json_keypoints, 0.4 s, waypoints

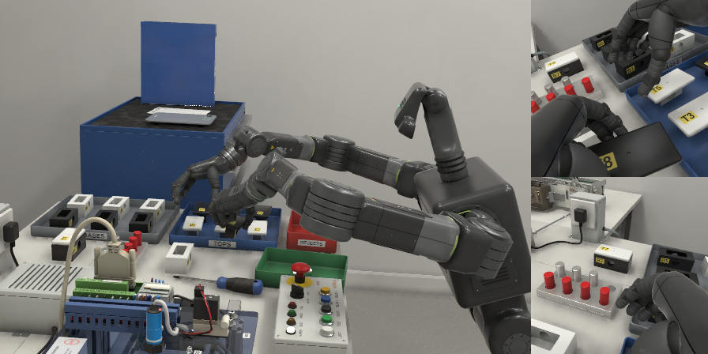R 729 -132 122, 12 54 -84, 99 0 14, 74, tips 15 2 124, 21 91 126, 4 91 125, -12 92 122, -28 93 108. L 619 -60 99, 1 -42 -91, -98 16 -8, 41, tips 16 -19 124, 24 -78 125, 6 -72 124, -10 -43 56, -22 -42 51. Camera 464 1445 614, 5 -97 -25, -100 -7 4
{"right": {"points": [714.6, -196.7, 222.5, 682.1, -132.1, 115.8, 775.5, -132.4, 128.8], "thumb": [15.1, 2.1, 124.4], "index": [21.2, 91.4, 125.8], "middle": [4.1, 91.4, 125.2], "ring": [-12.4, 91.7, 121.8], "little": [-27.9, 93.0, 107.9]}, "left": {"points": [617.7, -9.4, 207.7, 589.2, -55.2, 96.3, 648.8, -64.8, 101.4], "thumb": [15.9, -19.4, 123.7], "index": [24.0, -78.3, 125.1], "middle": [6.4, -71.7, 124.4], "ring": [-10.1, -43.1, 55.7], "little": [-21.8, -41.7, 50.9]}}

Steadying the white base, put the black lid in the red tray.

{"right": {"points": [714.9, -196.5, 222.1, 681.9, -131.9, 115.3, 775.8, -132.2, 128.3], "thumb": [14.5, 1.8, 124.4], "index": [21.1, 91.6, 125.8], "middle": [4.2, 91.6, 125.2], "ring": [-12.3, 91.9, 121.8], "little": [-28.0, 93.5, 108.0]}, "left": {"points": [499.3, -115.0, 207.6, 472.6, -169.8, 101.7, 518.0, -175.1, 102.9], "thumb": [18.8, -37.4, 119.7], "index": [22.3, -64.1, 123.0], "middle": [6.3, -68.1, 123.1], "ring": [-10.2, -43.4, 55.5], "little": [-21.4, -41.7, 50.9]}}
